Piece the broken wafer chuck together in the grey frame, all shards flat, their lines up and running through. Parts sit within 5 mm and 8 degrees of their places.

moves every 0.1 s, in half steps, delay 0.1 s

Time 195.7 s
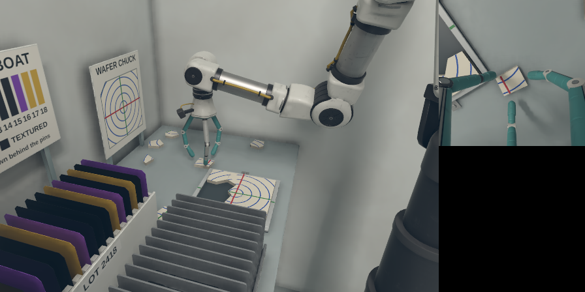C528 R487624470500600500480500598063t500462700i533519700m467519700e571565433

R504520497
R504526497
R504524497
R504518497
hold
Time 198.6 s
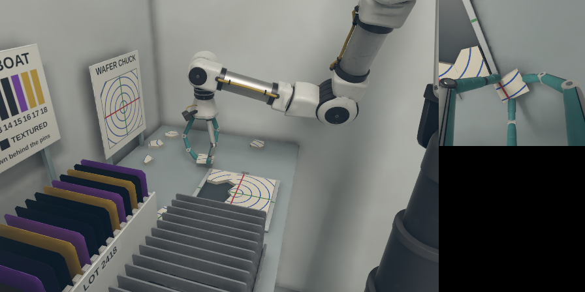C528 R489622465500600500452500588044t500472698i523514699m474515699e576564437

R524494413500382498500
R524496411498380498500
R524498411498380498500
R524498411498380498500
R526498411498382498500
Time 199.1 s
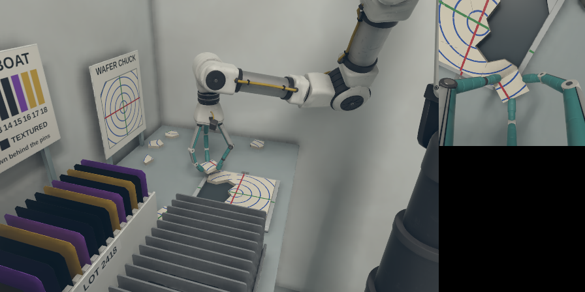C528 R493620448500600501403500525044t500472698i523514699m474515699e584558447

R526498413498382500500
R526498411498382500500
R526498413498382498500
R524498413498382498500
R524498413498380498500
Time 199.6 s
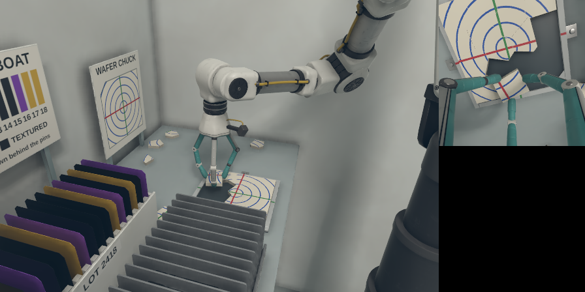C528 R497620431500600501415501447044t500472698i523514699m474515699e584549459

R524498413498380498500
R524498413498382498500
R523500415498386498500
R520504426498396500500
R518510438498412500500e461486510
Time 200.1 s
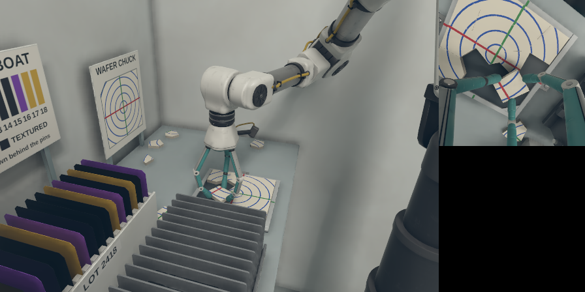C528 R502621414501600501481501402044t500472698i523514699m474515699e574541468

R513514457498434500500e474492504
R510516476498454500500
R504512489
hold
R502502498500496500500
